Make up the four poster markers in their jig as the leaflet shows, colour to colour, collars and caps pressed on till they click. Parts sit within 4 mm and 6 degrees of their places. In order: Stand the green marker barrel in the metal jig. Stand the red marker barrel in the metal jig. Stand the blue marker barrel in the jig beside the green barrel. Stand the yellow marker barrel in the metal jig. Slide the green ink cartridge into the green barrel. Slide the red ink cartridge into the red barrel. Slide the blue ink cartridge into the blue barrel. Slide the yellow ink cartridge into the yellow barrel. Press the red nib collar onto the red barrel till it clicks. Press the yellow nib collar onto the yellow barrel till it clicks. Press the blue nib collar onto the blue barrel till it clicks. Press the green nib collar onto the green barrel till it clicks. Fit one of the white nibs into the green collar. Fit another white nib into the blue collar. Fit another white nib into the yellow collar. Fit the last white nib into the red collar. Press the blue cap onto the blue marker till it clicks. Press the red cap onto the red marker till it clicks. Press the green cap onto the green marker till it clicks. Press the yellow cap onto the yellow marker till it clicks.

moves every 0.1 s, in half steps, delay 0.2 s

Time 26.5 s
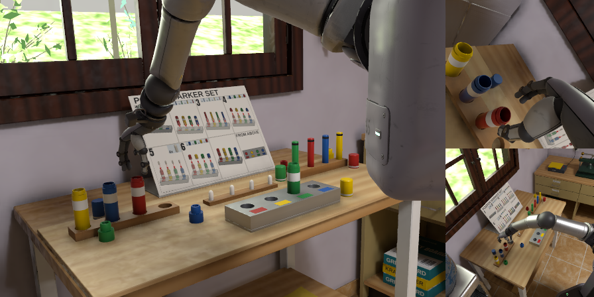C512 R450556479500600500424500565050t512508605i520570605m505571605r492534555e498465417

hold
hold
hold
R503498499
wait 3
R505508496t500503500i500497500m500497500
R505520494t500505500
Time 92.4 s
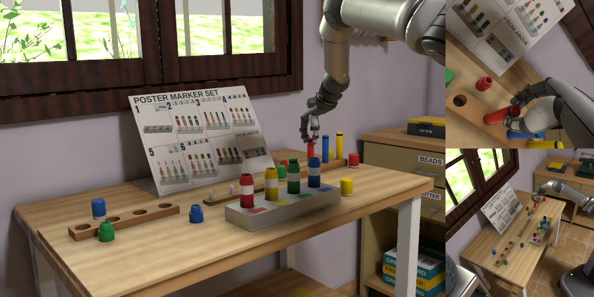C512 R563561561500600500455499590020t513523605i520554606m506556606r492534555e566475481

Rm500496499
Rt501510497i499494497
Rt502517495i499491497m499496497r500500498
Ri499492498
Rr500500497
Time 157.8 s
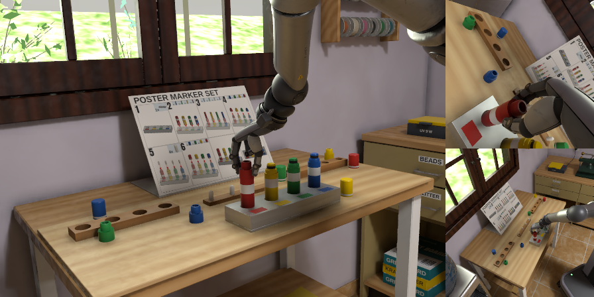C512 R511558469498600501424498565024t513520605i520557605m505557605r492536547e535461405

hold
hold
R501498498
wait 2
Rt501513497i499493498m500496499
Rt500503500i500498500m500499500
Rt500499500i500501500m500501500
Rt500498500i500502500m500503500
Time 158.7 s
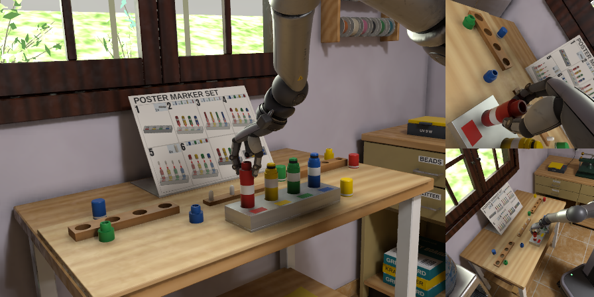C512 R511558470498600500424498565024t513520605i520557605m505557605r492536547e535462405

Rt500497500i500504500m500504500
Rt500495500i500505500m500506500r500500501
Rt500490500i500510500m500510500r500499504
Rt500492500r500498505
Rr500498506
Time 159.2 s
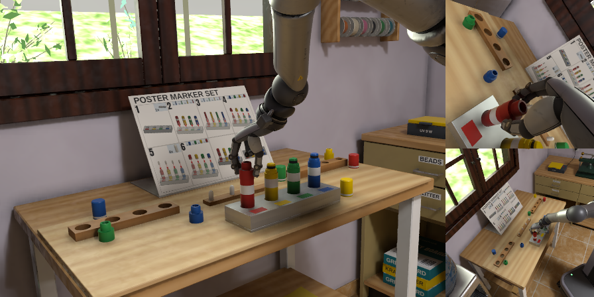C512 R511558470498600500424498565032t512516605i520562606m505561605r492536547e535461405

hold
Rr500500503
Rr500500502
hold
hold
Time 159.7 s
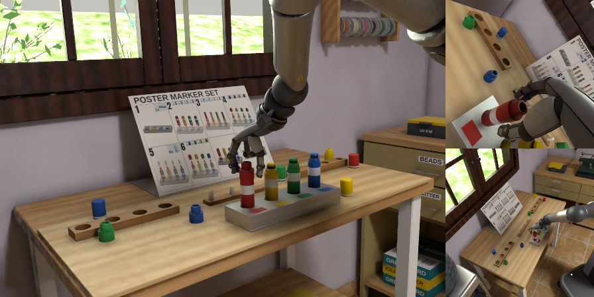C512 R511558470498600500424498565048t512508605i520570606m505569605r492534555e535461405

R501488498e508484506
R502474496e517466511
R501458498e527446517
R501448503e535440519
R504448522500506500500e534442534
R510454546500512500500
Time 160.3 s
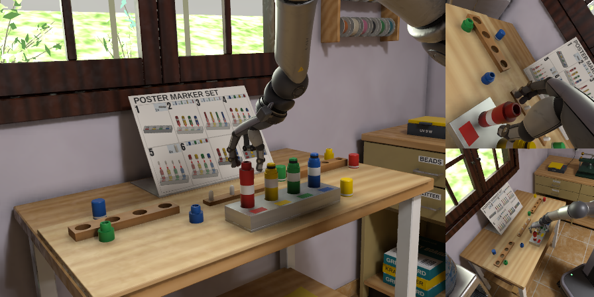C512 R511553470498600501424498565049t512508605i520570606m505569605r492534555e537457407

R512466567498518499500
R514476577499524497500e510482559
R515484575499524497500e507488556
R515486566501524498500e509490552
R511488556500520500500e511490549
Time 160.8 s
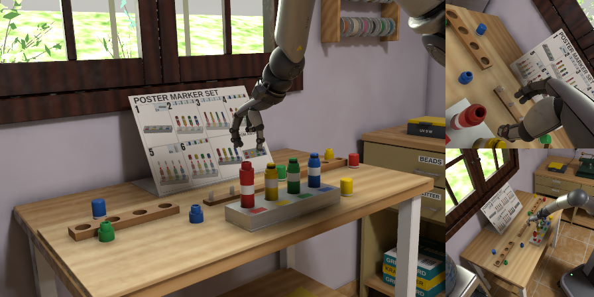C512 R513546482499600500432499573049t512508605i520570606m505569605r492534555e542447417

R508492545500516500500e512492542
R507494535500512500500
R506496523501510498500
hold
R503496504
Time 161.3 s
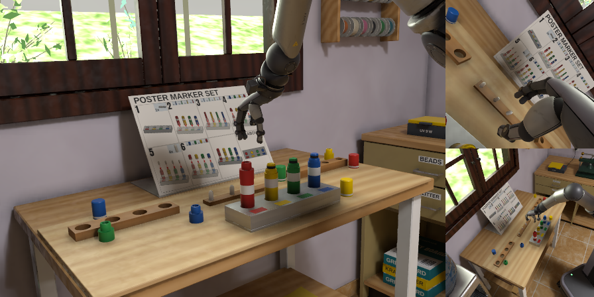C512 R515544493499600500442500582049t512508605i520570606m505569605r492534555e545445427

hold
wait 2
B499499500
B495493500
B487482501
B478471502
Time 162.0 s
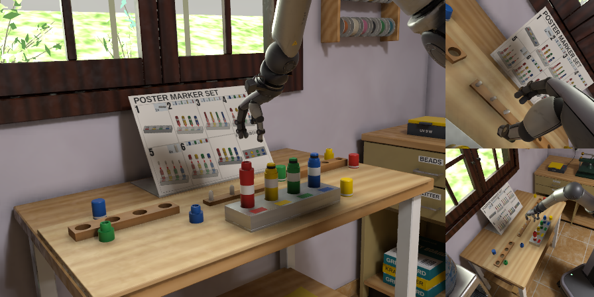C512 R515544494500600500444500583049t512508605i520570606m505569605r492534555e545445429

B470462502
R506500505 B466456502
B466455502
B469459502
B475467501
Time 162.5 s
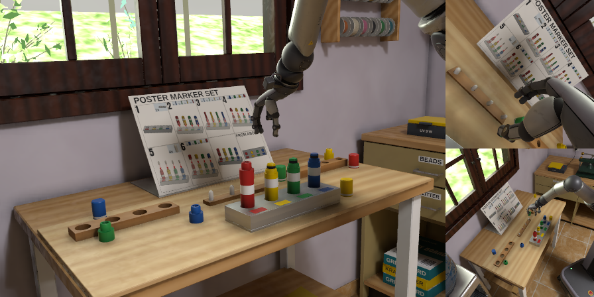C512 R528544510500600500443500582049t512508605i520570606m505569605r492534555e558445445

B483478501
B492490501
hold
hold
hold
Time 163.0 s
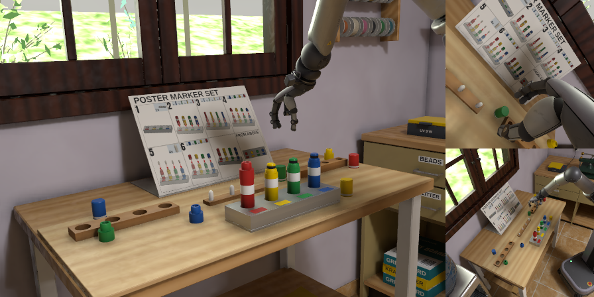C512 R539544526499600500443500582049t512508605i520570606m505569605r492534555e569445460

hold
hold
hold
hold
hold
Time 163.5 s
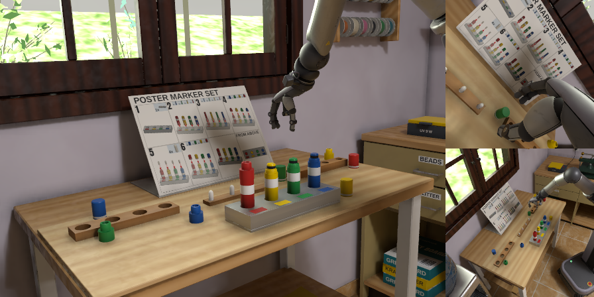C512 R538544525500600500443500582049t512508605i520570606m505569605r492534555e569445460

hold
hold
R509500509500502500500
R516504522t501506500i500497500m500497500r500500499
R525508538500504500500t500502500i500499500m500499501r500500501
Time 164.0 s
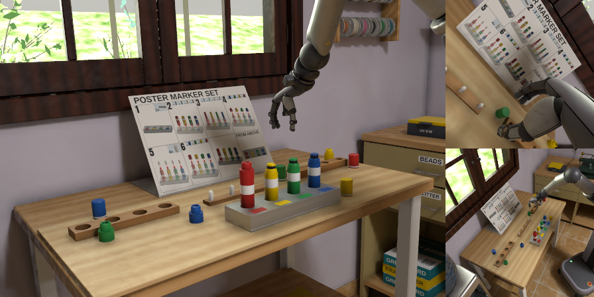C512 R538544525500600500443500582049t512508605i520570606m505569605r492534555e569445460

R532510551500506500500t500506499i500496499m500496499r499500500
R540512566500510500500t500499500i500501500m500501500r500500501
R546512576500510500500i500501500
R552512581502510501500t500497500e512518572
R557514584502510501500
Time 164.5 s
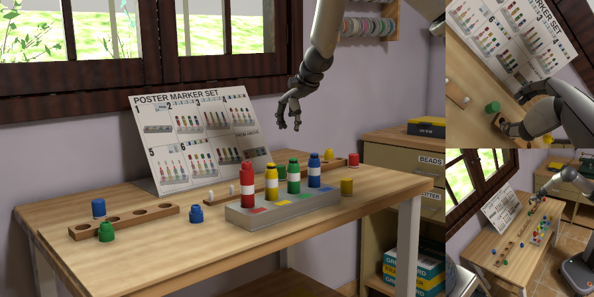C512 R544546535500600500447500585042t513513605i520568605m505567605r492534555e569447467

R558518582502512501500
R557520582500512500500
R555520581500512500500
R557520582500512500500
R558518582503512499500e542526574
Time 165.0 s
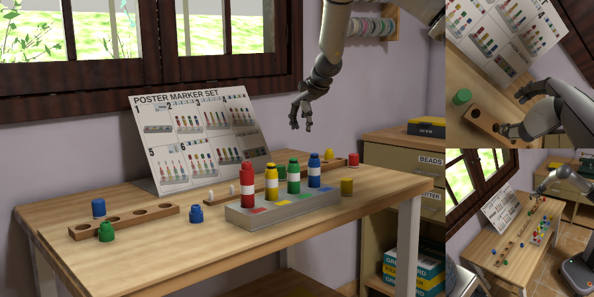C512 R556550554500600500454500589046t513510605i520569605m505569605r492534556e572451483

R559516585503512499500e550526573
R560514583502510501500e551530570
R561514582500510500500e546536563
R559516581500510500500
R556516583500512500500
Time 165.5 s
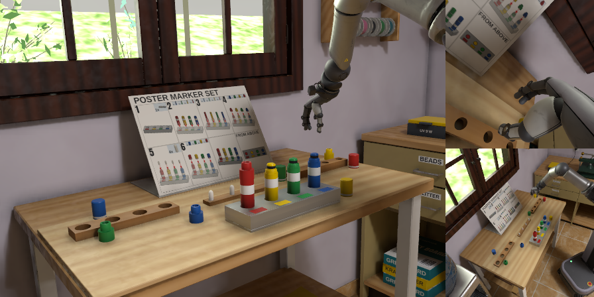C512 R568554573500600500461500592046t513510605i520569605m505569605r492534556e581457499

R557516586502512501500
R556518588502512501500
R553524584503510499500
R547534574501508498500
R537546555
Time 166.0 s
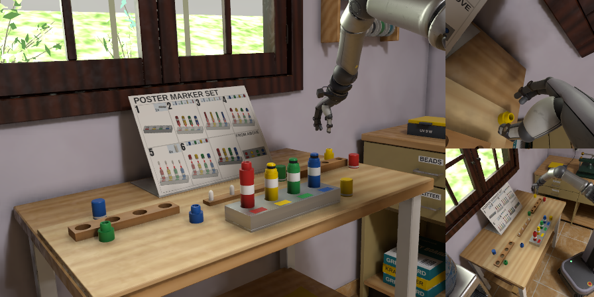C512 R580559592499600500469500595046t513510605i520569605m505569605r492534556e587469510

R526554536
R514552521
R506544510
R503534504502500501500
R501524498
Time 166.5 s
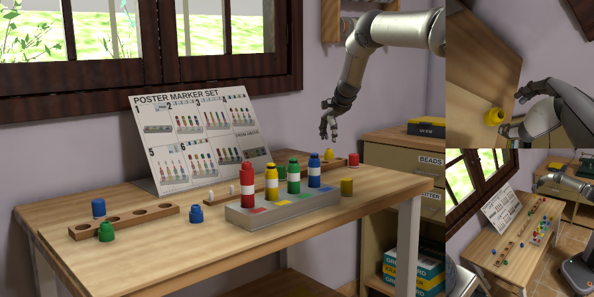C512 R586569602500600499472501596046t513510605i520569605m505569605r492534556e593485517

hold
R500504496
hold
hold
hold
